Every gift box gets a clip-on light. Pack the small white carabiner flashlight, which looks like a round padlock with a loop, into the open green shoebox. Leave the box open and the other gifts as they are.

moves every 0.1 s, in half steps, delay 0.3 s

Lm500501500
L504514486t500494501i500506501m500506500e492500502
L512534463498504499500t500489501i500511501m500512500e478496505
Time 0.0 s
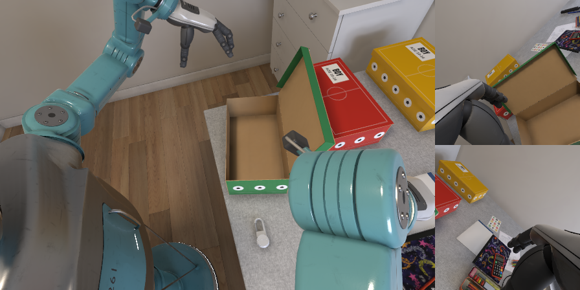C556 R544595278500600500598500521096t515488623i521606624m504606625e503573206 L480592377500600500402500479096t515512623i521394624m504394625e418599398

L519554441497506498500t500489501i500512501m500512500e472494506
L522566429497508498500t500487500i500512500m500512500e481496504
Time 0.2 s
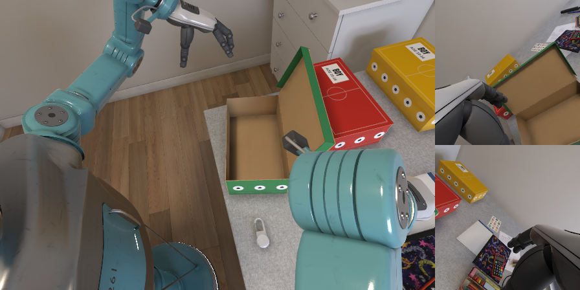C556 R544595278500600500598500522096t515488623i521606624m504606625e503573206 L480592377500600500402500479096t515512623i521394624m504394625e418599398

L526572422497508498500t500494500i500503500m500502500e504512498
L527570420495508497500t500490501i500506501m500503500e528530489
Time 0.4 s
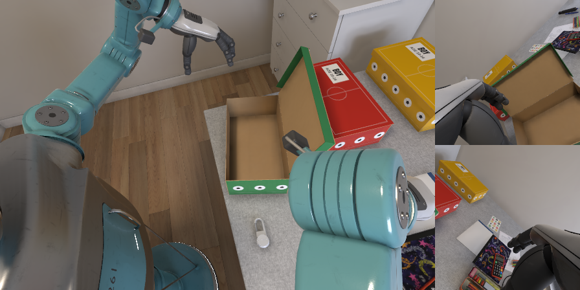C556 R544595278500600500598500521096t515488623i521606624m504606625e503573206 L482597372501600500402501480087t515504624i521403626m504402625e417599399

L526570422495508497500t500497500i500502500m500503500
L526576426495508497500t500496500i500503500m500505500
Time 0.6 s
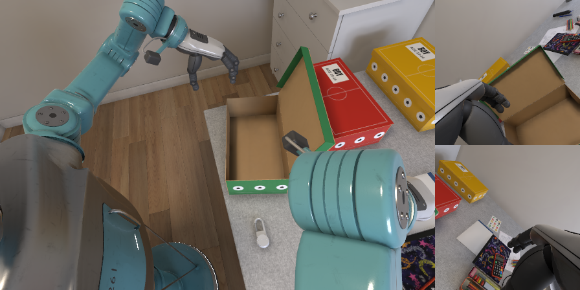C556 R544595278500600500598500521096t515488623i521606624m504606625e503573206 L484604365501600499402501483074t515498624i521409626m504408625e415599399

L526576426497508498500i500501499m500505500
L522574424497508498500t500498500m500501500
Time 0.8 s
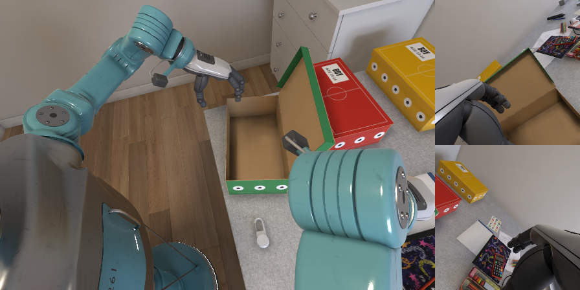C556 R544595278500600500598500521096t515488623i521606624m504606625e503573206 L487612356502600497401502485069t515494625i521411626m504408625e417601398

L524574422495508497500t500485499i500509500m500505500
L522576421495508497500t499500500i500502500m500501500
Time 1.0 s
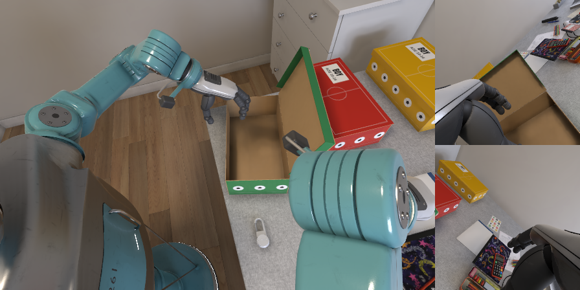C556 R544595278500600500598500521096t515488623i521606624m504606625e503573206 L490620348503600496401502488065t515492625i521413626m504412625e421606396

L522576421497508498500t500503500m500501500
L525574421498508496500t500508500
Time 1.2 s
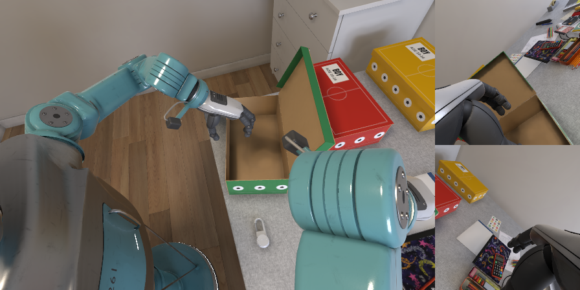C556 R544595278500600500598500521096t515488623i521606624m504606625e503573206 L492627340503600494400503491063t515491625i521413625m504413625e426612393

L525574421498508496500
L521576423497508498500
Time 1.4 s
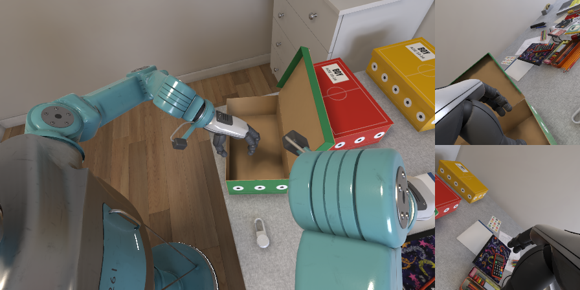C556 R544595278500600500598500521096t515488623i521606624m504606625e503573206 L495635332504600493400503494054t515485624i521417626m504415625e430618390

L521578423495508497500e511560445
L524580422495508497500
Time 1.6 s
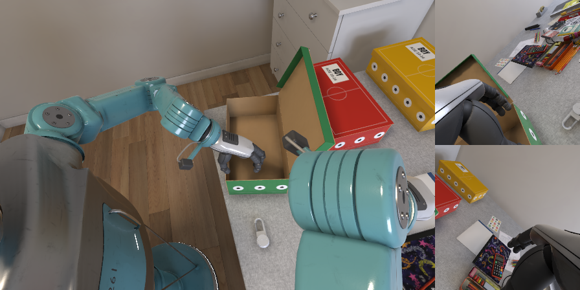C556 R544595278500600500598500521096t515488623i521606624m504606625e503573206 L497643323505600492400505497061t515491625i521415625m504415625e433624385

L525578428497508498500
L524574440497506498500
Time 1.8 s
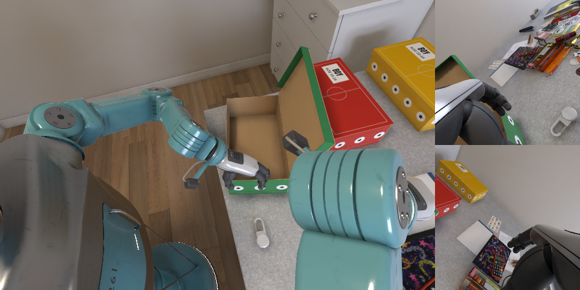C556 R544595278500600500598500521096t515488623i521606624m504606625e503573206 L500651315505599490400505499062t515492624i521415625m504415625e436630379

L520564451497506498500
L515552462
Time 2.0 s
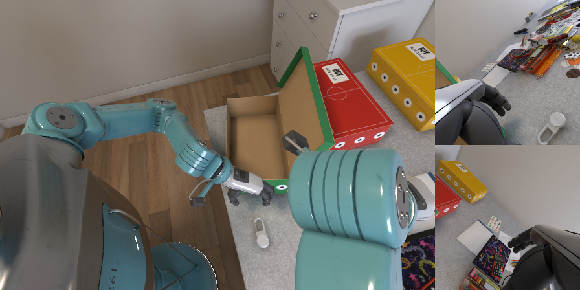C556 R544595278500600500598500521096t515488623i521606624m504606625e503573206 L502660307505599489400506502062t515492624i521415625m504415625e437636373

L510532478498502499500
L504514490
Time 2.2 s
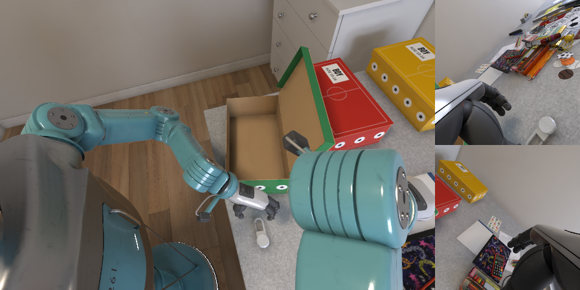C556 R544595278500600500598500521096t515488623i521606624m504606625e503573206 L504667301505599488400506504062t515492624i521415625m504415625e438640368

hold
hold
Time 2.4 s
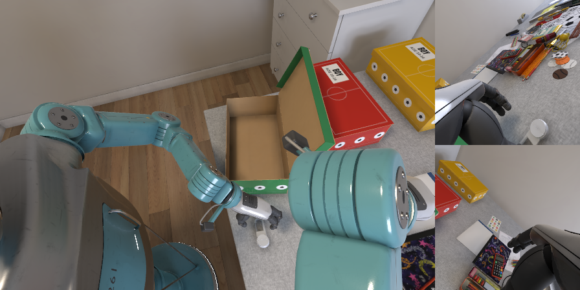C556 R544595278500600500598500521096t515488623i521606624m504606625e503573206 L506672297505599487400506506062t515492624i521415625m504415625e438643364

L501502498
L503522488498502499500
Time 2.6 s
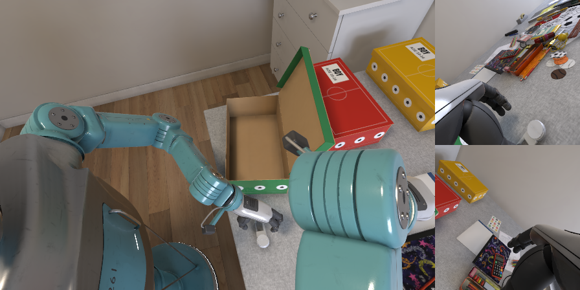C556 R544595278500600500598500521096t515488623i521606624m504606625e503573206 L506673296506599487400506506062t515492624i521415625m504415625e438644363

L506542475498506499500
L508552472
L510554478
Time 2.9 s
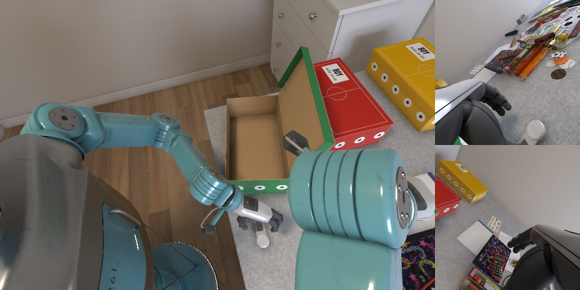C556 R544595278500600500598500521096t515488623i521606624m504606625e503573206 L506673296506599487400507506062t515492624i521415625m504415625e438644363

L504550486500502500500
L501540491t500497500i500503500m500503500
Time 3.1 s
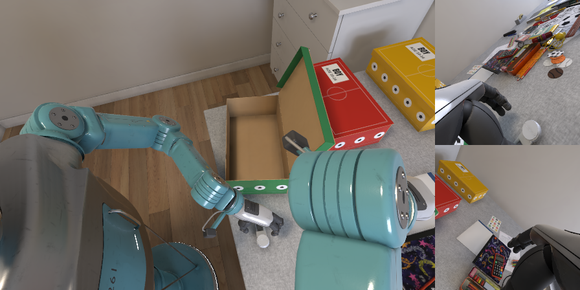C556 R544595278500600500598500521096t515488623i521606624m504606625e503573206 L507678294506599486401507508062t515492624i521415625m504415625e437645361

L500532496t500491500i500509500m500508500
L500524500t500487500i500512500m500512500e496502502
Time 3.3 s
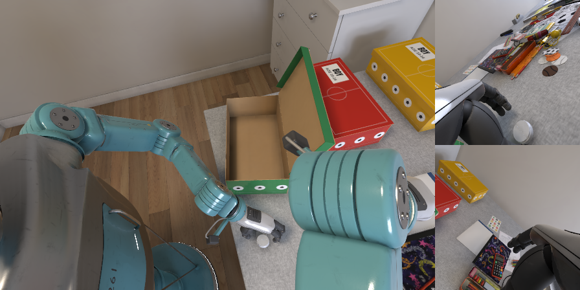C556 R544595278500600500598500521096t515488623i521606624m504606625e503573206 L508683291506599486401507508062t515492624i521415625m504415625e437647359

Lt500488500i500512500m500512500
L500500500t500490500i500507500m500511500
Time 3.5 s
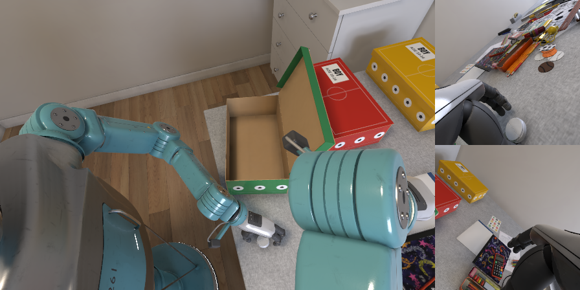C556 R544595278500600500598500521096t515488623i521606624m504606625e503573206 L508688290505599486401507509061t515492624i521415625m504415625e436649357

Lt500497500i500505500m500505500
Lt500497500i500504500m500504500
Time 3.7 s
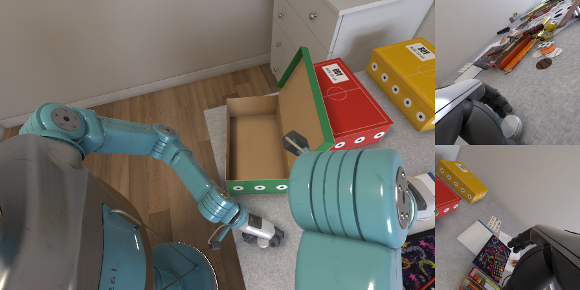C556 R544595278500600500598500521096t515488623i521606624m504606625e503573206 L508691290505599486401507509048t515485624i521422625m504421625e436649357

Lt500499499i500502499m500501499
Lt500493498i500504499m500503499
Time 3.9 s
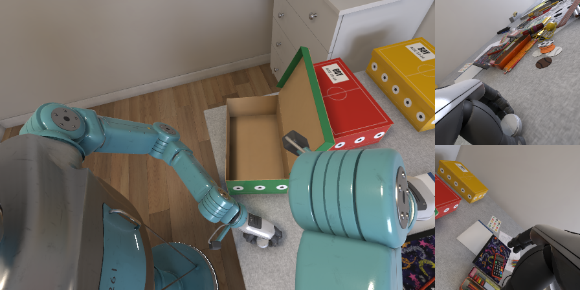C556 R544595278500600500598500521096t515488623i521606624m504606625e503573206 L508691290506599486401507509035t515478624i521429625m504428625e436649358

Lt501488497i500506498m500504498
L499490502t501487498i500507499
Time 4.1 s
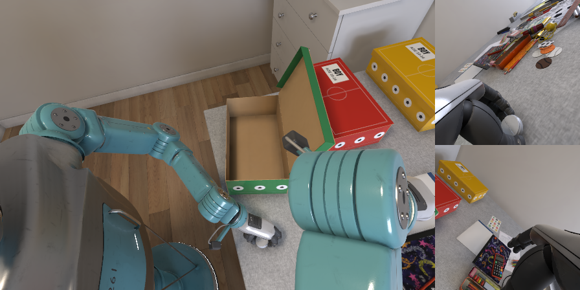C556 R544595278500600500598500521096t515488623i521606624m504606625e503573206 L508691290506599486401507509033t515478625i521430625m504430626e436649357

L499474502t501487498i499508499m500505499
L500452504500502500500m500506499
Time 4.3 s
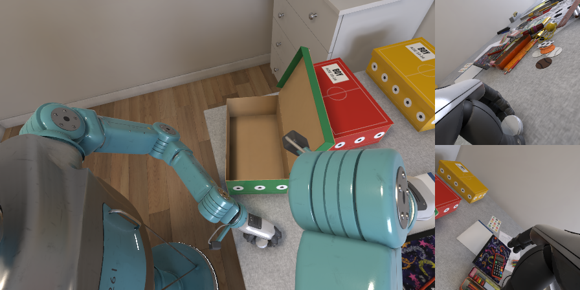C556 R544595278500600500598500521096t515488623i521606624m504606625e503573206 L508691290506599486401507509031t515477624i521431625m504430625e436649357

L499434509500504500500i499508498
L499424516500506500500t501489497i500507498
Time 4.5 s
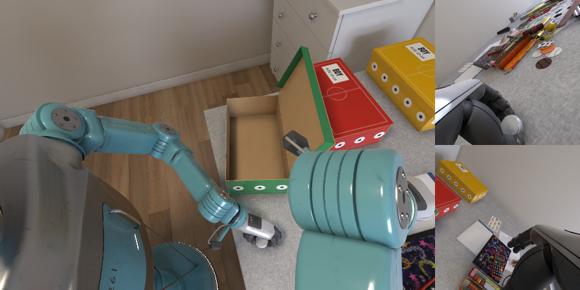C556 R544595278500600500598500521096t515488623i521606624m504606625e503573206 L508690290506599486401507509029t515476624i521432625m504431625e436649358

L497428519500510500500t500490498m501505499
L497446519502508501500t500492498i500504499m501504499
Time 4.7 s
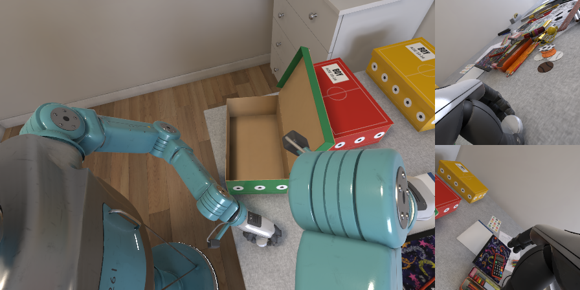C556 R544595278500600500598500521096t515488623i521606624m504606625e503573206 L508685291506599486401507510029t515475624i521432625m504431625e437648359

L498474511502504501500t500493498
hold
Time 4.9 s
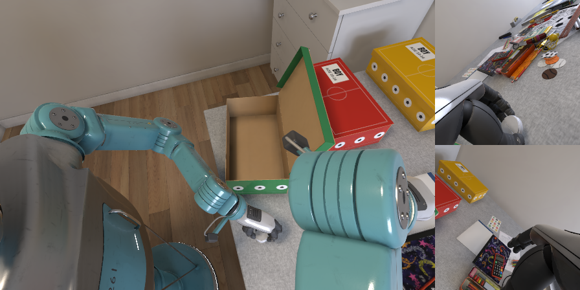C556 R544595278500600500598500521096t515488623i521606624m504606625e503573206 L507677292506599485401507512029t515476624i521433625m504431625e439645361

Lt500493499m500503499
Lt500491498m500504498
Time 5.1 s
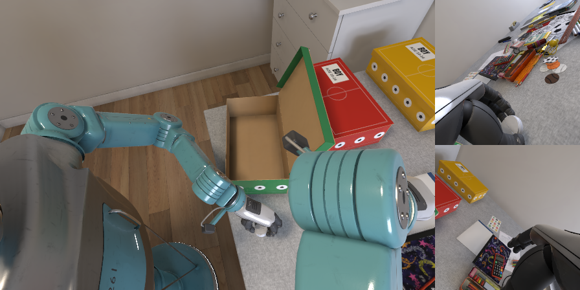C556 R544595278500600500598500521096t515488623i521606624m504606625e503573206 L507671294505599486401507515029t515476624i521433625m504431626e440643364

L501496503500502500500t501489498i499505499
L499472521500508500500e503474528
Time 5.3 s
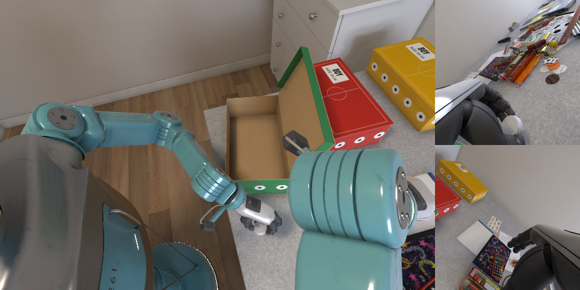C556 R544595278500600500598500521096t515488623i521606624m504606625e503573206 L507670295505599486401507516030t515476624i521432625m504431626e440642364

L498444544501516498500t501488498i500507499m500505499
L500426564503524499500t501487497i500508498
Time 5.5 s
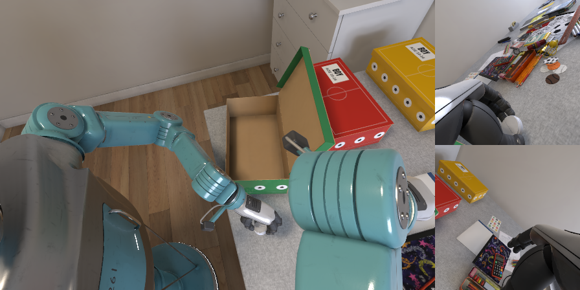C556 R544595278500600500598500521096t515488623i521606624m504606625e503573206 L507670295505599486401507516030t515477624i521433625m504431626e440642364

L500426578502530501500m500506498
L501446595502534501500t500488497i499507498m500506498
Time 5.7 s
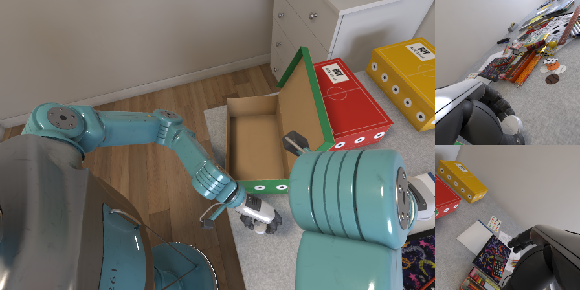C556 R544595278500600500598500521096t515488623i521606624m504606625e503573206 L507668296504599486402507518029t515476624i521432625m504431625e440640366

L503470611499536502500t500490498i499506499
L504494616499536502500i499505499m501505499
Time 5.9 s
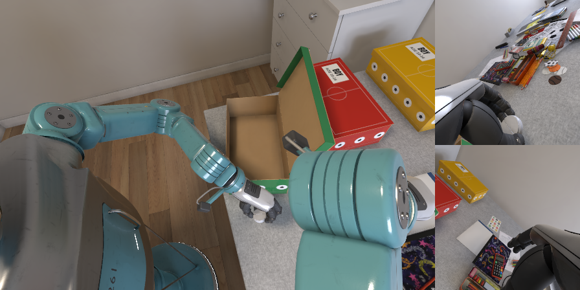C556 R544595278500600500598500521096t515488623i521606624m504606625e503573206 L507661303504599487404507526029t515476624i521433625m504431626e440634373

L503512614497534501500t500491498i500505499m501504499
L502532608497532501500
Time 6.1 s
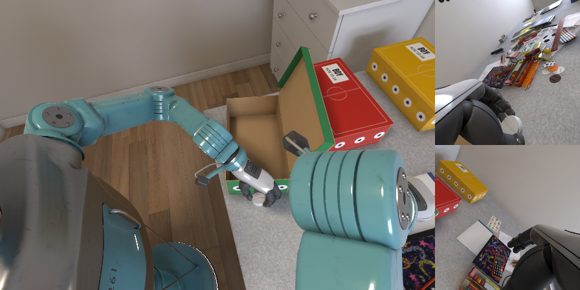C556 R544595278500600500598500521096t515488623i521606624m504606625e503573206 L507654312502599487408507538028t515476624i521433625m504432625e437627381

L501550603497528501500t500492499i500504499
L499576583499524502500t500493499
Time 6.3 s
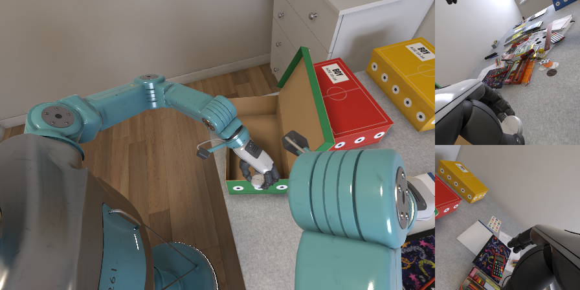C556 R544595278500600500598500521096t515488623i521606624m504606625e503573206 L507653325500599486413507550029t515476624i521433625m504432625e431622387

L502594560500518500500
L501598532500512500500t500493499i500503499m500504499
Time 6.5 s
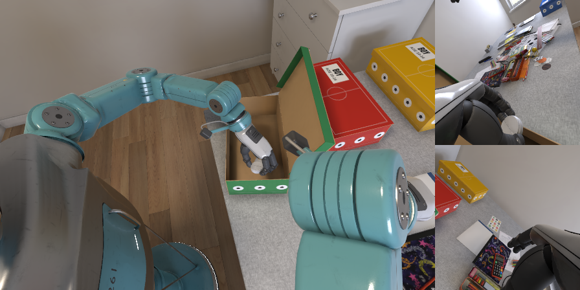C556 R544595278500600500598500521096t515488623i521606624m504606625e503573206 L507656336498599485420507559029t515476624i521433625m504431626e427619390

L500592514t500494499m500503499
L500578504i500502499
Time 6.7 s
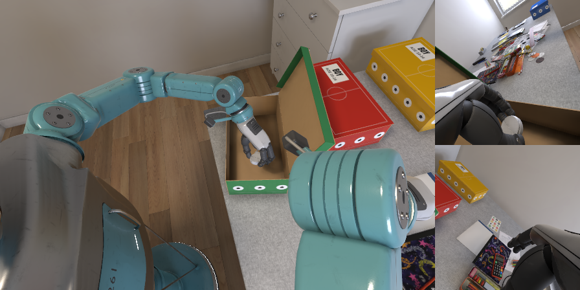C556 R544595278500600500598500521096t515488623i521606624m504606625e503573206 L507664346496599485425507566029t515476624i521433625m504431626e425620390

L499564502t500496499m500502499
L500546500t500498500i500501500m500501500
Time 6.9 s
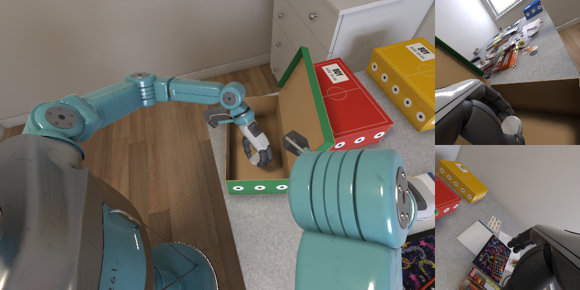C556 R544595278500600500598500521096t515488623i521606624m504606625e503573206 L508674349496599484428508569029t515477624i521433625m504431626e425624388

L500532500t500501500i500499500m500499500
L500516500t500501500
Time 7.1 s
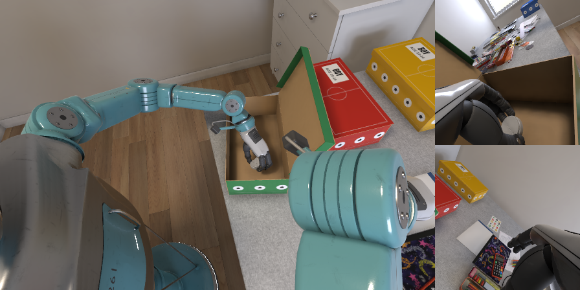C556 R544595278500600500598500521096t515488623i521606624m504606625e503573206 L508683350495599484429508570030t515477625i522433625m504431626e425627386

Lt500502500i500498500m500498500
L500500500t500502500i500497500m500497500
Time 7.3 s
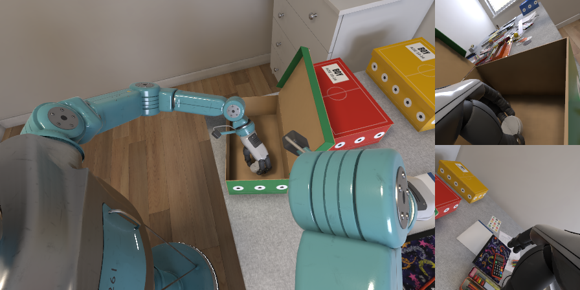C556 R544595278500600500598500521096t515488623i521606624m504606625e503573206 L508688350495599484429508570030t515477624i522433625m504431626e426630385

Lt500506500i500494500m500493500
Lt500510500i500489501m500489500
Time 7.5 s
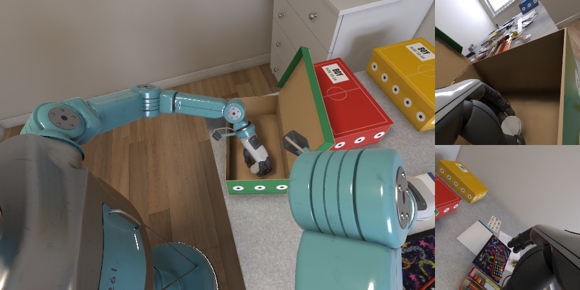C556 R544595278500600500598500521096t515488623i521606624m504606625e503573206 L508690350495599485429507570032t515478625i522432625m504430626e426630384

Lt500510500i500488501m500489500
Li500491500
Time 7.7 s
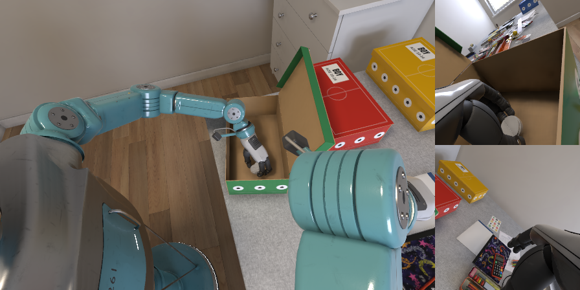C556 R544595278500600500598500521096t515488623i521606624m504606625e503573206 L508690350495599485429507570034t515479625i522430625m504429626e426630384

hold
hold
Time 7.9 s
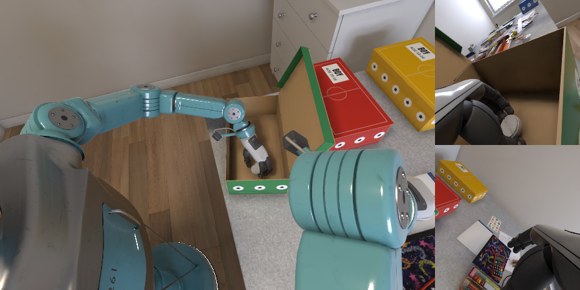C556 R544595278500600500598500521096t515488623i521606624m504606625e503573206 L508690350495599485429507570044t515483625i522426625m504424626e426630384

L500484500
L499466502
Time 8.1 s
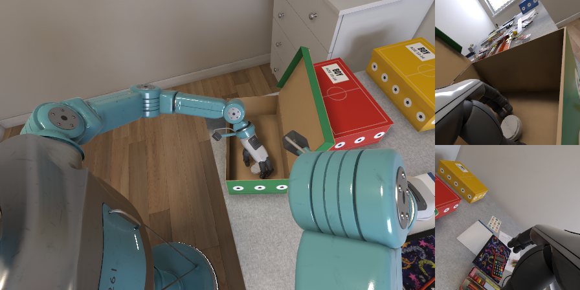C556 R544595278500600500598500521096t515488623i521606624m504606625e503573206 L508690350495599485429507570056t515489625i522418626m504417626e426630384

L496448502
L496434500
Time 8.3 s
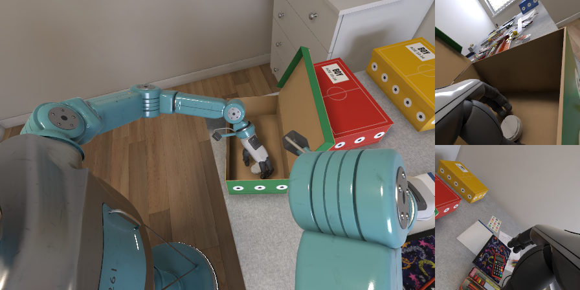C556 R544595278500600500598500521096t515488623i521606624m504606625e503573206 L508690350495599485429507570058t515490625i522417625m504417626e426630384

L496418500
L494406498e497458524
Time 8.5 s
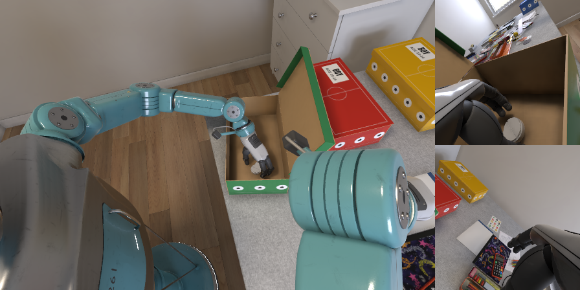C556 R544595278500600500598500521096t515488623i521606624m504606625e503573206 L508687350496599485429507570058t515490625i522417625m504417626e425629385

L491400499e495454526
L486402500
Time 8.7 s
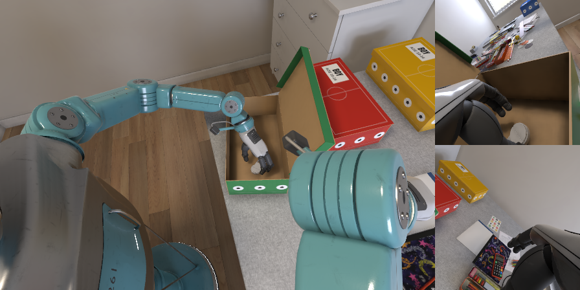C556 R544595278500600500598500521096t515488623i521606624m504606625e503573206 L507680350496599485429507570058t515490625i522417625m504417626e424626387

L476406497
L469412492
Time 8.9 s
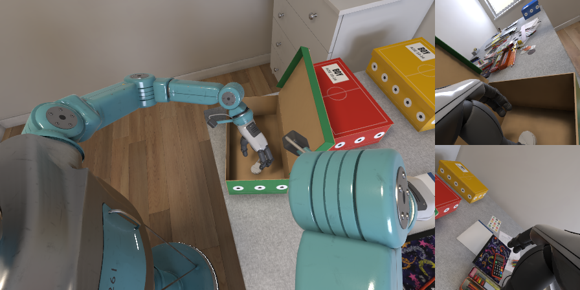C556 R544595278500600500598500521096t515488623i521606624m504606625e503573206 L506670350496599485429507570058t515490625i522417625m504417626e424622390

L464432489
L469450489
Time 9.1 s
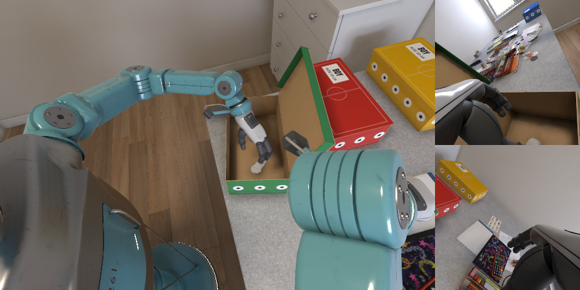C556 R544595278500600500598500521096t515488623i521606624m504606625e503573206 L505660350496599485429507570058t515490625i522417625m504417626e423618392

L480476494
L492492497
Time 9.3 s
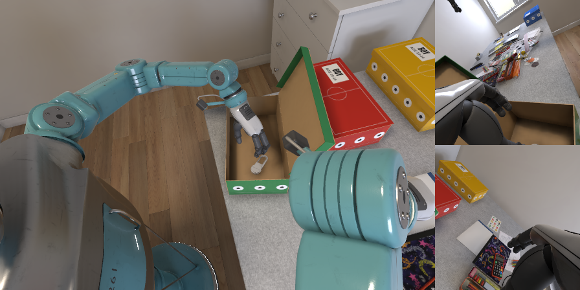C556 R544595278500600500598500521096t515488623i521606624m504606625e503573206 L502650349496599485429507570058t515490625i522417625m504417626e421614394

hold
hold
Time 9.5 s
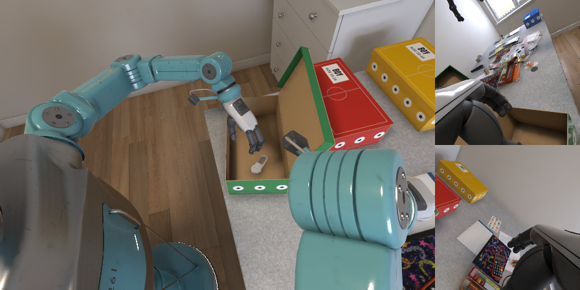C556 R544595278500600500598500521096t515488623i521606624m504606625e503573206 L498645348496599485429507570058t515490625i522417625m504417626e418611396

hold
hold
